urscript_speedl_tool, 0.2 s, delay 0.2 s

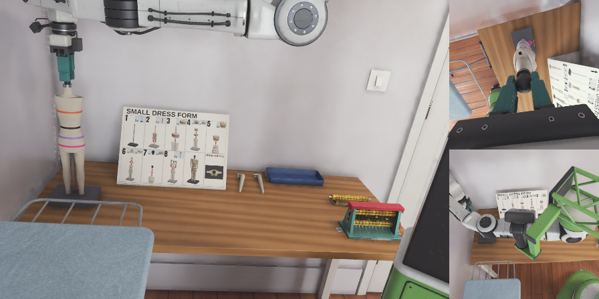R -451 254 1067, 0 100 0, -3 0 100, 26. Base. Camera 683, 4 38 92, 99 -10 0

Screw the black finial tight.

speedl(in_tool([0.000, 0.000, 0.000, 0.00, 0.00, 0.00]), a=5)
rq_move(152)
set_base([0.000, 0.000, 0.00])
